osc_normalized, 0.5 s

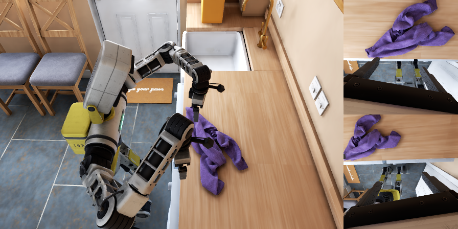R 365 -224 1253, -1 9 -100, 16 -98 -9, 110. L 441 95 1142, -1 0 -100, -23 -97 0, 110. Base. Camera 387 -644 1998, -6 64 -77, 100 4 -4

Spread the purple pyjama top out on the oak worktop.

[0.127, 0.056, -0.197, -0.018, 0.062, -0.342, -0.72, 0.116, 0.013, -0.093, -0.045, -0.059, -0.289, -0.74, 0.000, 0.000, 0.000]
